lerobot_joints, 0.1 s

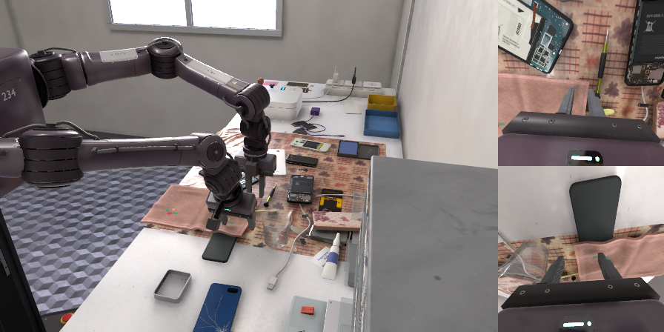R joints 87 -18 -112 36 -51 27 68, 573 202 41, 1 43 -90, -100 3 0, 64. L joints 95 44 -113 65 -74 11 21, 576 362 35, 0 0 -100, 100 -3 0, 25. Torso joints 647. Camera 831 -590 670, -24 84 -49, 96 27 -1
{"right_j1.pos": 87.3, "right_j2.pos": -18.2, "right_j3.pos": -112.2, "right_j4.pos": 36.0, "right_j5.pos": -50.6, "right_j6.pos": 26.9, "right_j7.pos": 67.7, "right_grip.pos": 58, "left_j1.pos": 94.6, "left_j2.pos": 43.6, "left_j3.pos": -112.6, "left_j4.pos": 65.1, "left_j5.pos": -73.5, "left_j6.pos": 11.1, "left_j7.pos": 20.6, "left_grip.pos": 23, "t1.pos": 646.7}

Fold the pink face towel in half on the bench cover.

{"right_j1.pos": 87.0, "right_j2.pos": -19.2, "right_j3.pos": -113.1, "right_j4.pos": 34.9, "right_j5.pos": -50.9, "right_j6.pos": 26.9, "right_j7.pos": 67.7, "right_grip.pos": 24, "left_j1.pos": 94.7, "left_j2.pos": 43.0, "left_j3.pos": -114.1, "left_j4.pos": 64.8, "left_j5.pos": -72.4, "left_j6.pos": 12.0, "left_j7.pos": 20.6, "left_grip.pos": 23, "t1.pos": 642.3}
